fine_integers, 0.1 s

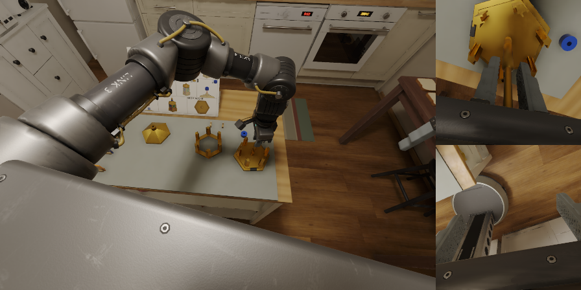R 404 -378 398, 0 0 -100, 0 -100 0, 110. L 502 -34 144, 0 0 -100, 95 31 0, 22. Base. Head 15 59. Camera 115 17 717, 49 13 -86, 26 -97 0
40363,-37760,39799,31411,-15,-1,11000,50181,-3423,14425,18399,25448,37,2221,0,0,0,2603,10331

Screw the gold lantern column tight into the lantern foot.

40365,-37748,39817,31408,-15,2,11000,50148,-3459,14455,12038,29018,43,2221,14,0,-5,2579,10332
